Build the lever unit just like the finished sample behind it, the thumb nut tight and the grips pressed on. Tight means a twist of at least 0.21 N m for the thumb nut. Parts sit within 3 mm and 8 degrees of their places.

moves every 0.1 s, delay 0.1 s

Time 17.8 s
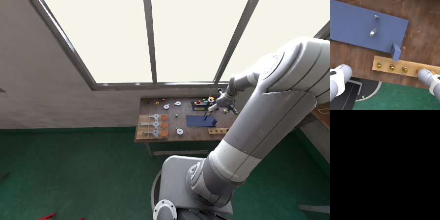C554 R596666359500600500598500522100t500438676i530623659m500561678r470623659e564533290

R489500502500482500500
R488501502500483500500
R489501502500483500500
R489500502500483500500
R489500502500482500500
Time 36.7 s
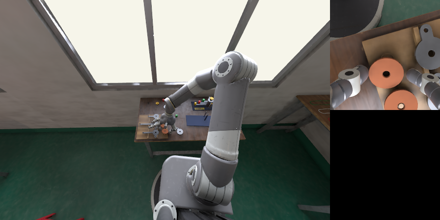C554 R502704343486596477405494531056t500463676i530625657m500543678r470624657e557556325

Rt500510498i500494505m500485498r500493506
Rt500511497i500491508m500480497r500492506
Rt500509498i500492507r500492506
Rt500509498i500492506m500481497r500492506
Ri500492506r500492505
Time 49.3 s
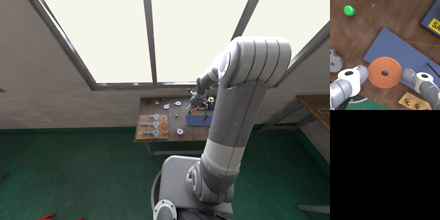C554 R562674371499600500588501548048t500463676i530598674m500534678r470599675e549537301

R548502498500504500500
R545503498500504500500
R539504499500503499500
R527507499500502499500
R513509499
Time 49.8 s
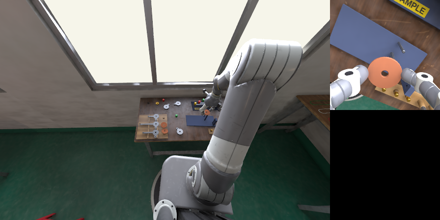C554 R586676370500600500591500542048t500463676i530599674m500534678r470599674e557540304

R503508500
R499505500
R499502500
hold
hold
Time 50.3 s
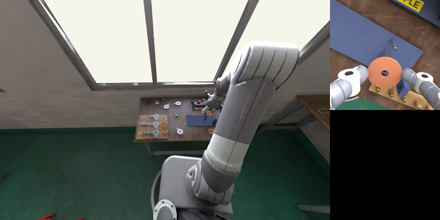C554 R588679369500600500591500541048t500463676i530599674m500534678r470599674e558541306

hold
R500500500
R500501500
R500503500
R500505500
R500506500
R500507500
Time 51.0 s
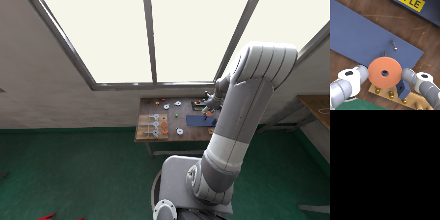C554 R588681370500600500591500541048t500463676i530599674m500534678r470599674e558541307

R500508500
R501509500
R500509500
R500508500
R499508500
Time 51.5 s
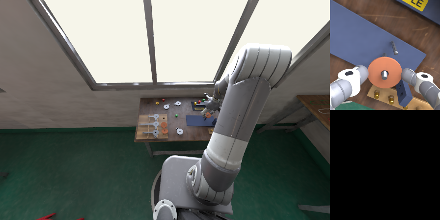C554 R588686370500600500591500541048t500463676i530599674m500534678r470599674e559543310

R500509500
R500512500
R500514500
R500516500
R500516500e508508508
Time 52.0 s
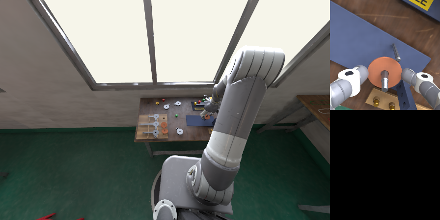C554 R588693370500600500591500541048t500463676i530599674m500534678r470599674e561547314

R500516500
R500516500
R500514500
R500512500
R500508500
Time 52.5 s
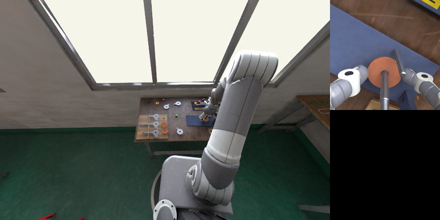C554 R588702370500600500591500541048t500463676i530599674m500534678r470599674e563552318

R500504500
R500501500
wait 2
R500500500t500503499m500496499
Rt500501500m500500501
Rt500498500m500501500
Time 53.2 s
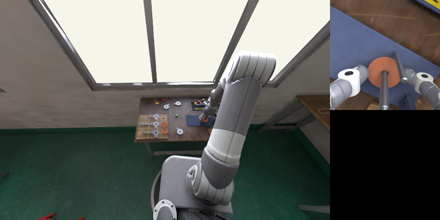C554 R588703370500600500591500541049t500462676i530599674m500535678r470599674e564552319

Rt500497500m500503500
Rt500496500m500503499
Rt500495500i500507496m500505500r500507496
Ri500515491r500516491
Ri500516490m500503500r500516490
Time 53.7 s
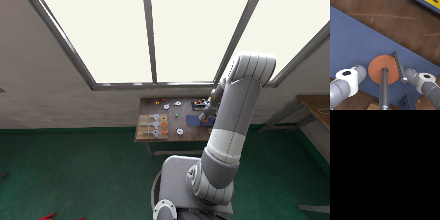C554 R588703370500600500591500541058t500458676i530603672m500539678r470603672e564552319

Ri500514490r500515489
Ri500511491r500506495
Ri500509493r500506495
hold
Rr500505496
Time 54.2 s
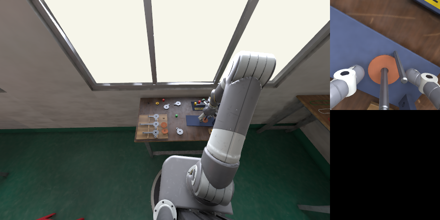C554 R588703370500600500591500541062t500456676i530623658m500541678r470616664e564552319

Rr500504497
Rr500505496
R500498500r500505495
R500495500r500505495
R500490500
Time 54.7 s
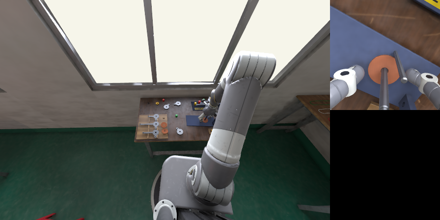C554 R588702370500600500591500541062t500456676i530624657m500541678r470621661e563552318

R500483500r500503497
R500476500
R500471500r500503497
R500468500r500503497
R500468500r500503497
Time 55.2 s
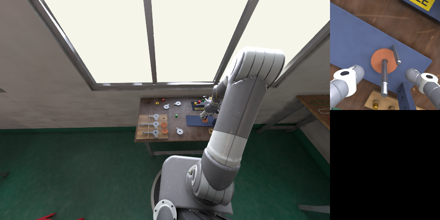C554 R588690370500600500591500541062t500456676i530624657m500541678r470618663e560544310

R497469500r500503497
R491472499r500504497
R479480498499499501500
R464492497499498501500
R455501496500498500500r500505496
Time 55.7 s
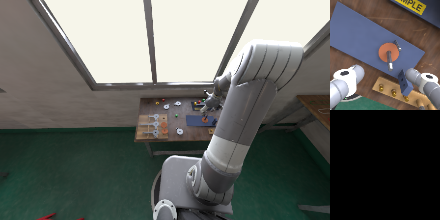C554 R581676369499600500591500542062t500456676i530624657m500542678r470619662e554538302

R452504495500498500500r500505496
R452503494500498500500r500504496
R452504494500498500500
R452503495500498500500r500503497
R452503495r500503497
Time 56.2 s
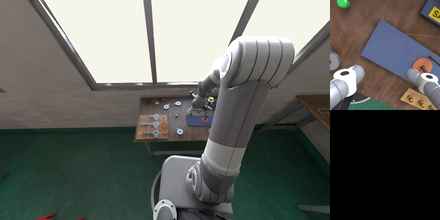C554 R555678366500600500589500545062t500456676i530624657m500541678r470621660e544535300

R452503495500498501500
R452503494
R452503495500498500500
R452504495499497500500r500503497
R452506495
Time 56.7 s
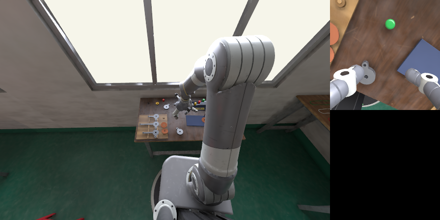C554 R528679364500600500587500549062t500456676i530624657m500542678r470621661e533536299

R453508495500498501500
R453511495r500503497
R455514495500498500500
R456517495500497500500r500503497
R457520495r500503497
